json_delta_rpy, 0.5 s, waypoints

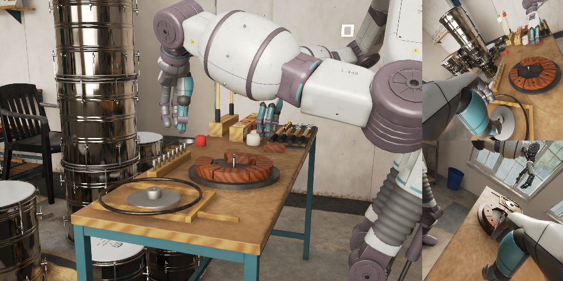R 414 -150 103, 1 0 -100, 13 99 0, 67, tips 21 14 153, 29 101 154, 6 102 154. L 520 401 215, 0 -1 -100, -64 76 0, 50, tips 21 -23 153, 29 -93 154, 6 -93 154. Camera 103 1283 390, 34 -91 -22, -94 -35 1

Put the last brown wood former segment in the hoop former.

{"right": {"position": {"x": 2.4, "y": -91.0, "z": -22.7}, "rotation": {"roll": 0.0, "pitch": 0.5, "yaw": 14.7}, "thumb": {"thumb_x": 0.0, "thumb_y": 0.2, "thumb_z": 0.0}, "index": {"index_x": 0.0, "index_y": 0.4, "index_z": 0.0}, "middle": {"middle_x": 0.0, "middle_y": -0.1, "middle_z": 0.0}}, "left": {"position": {"x": -0.2, "y": 0.0, "z": 0.1}, "thumb": {"thumb_x": 0.2, "thumb_y": 0.2, "thumb_z": -0.1}, "index": {"index_x": 0.0, "index_y": 0.6, "index_z": 0.0}, "middle": {"middle_x": -0.2, "middle_y": -0.5, "middle_z": 0.1}}}
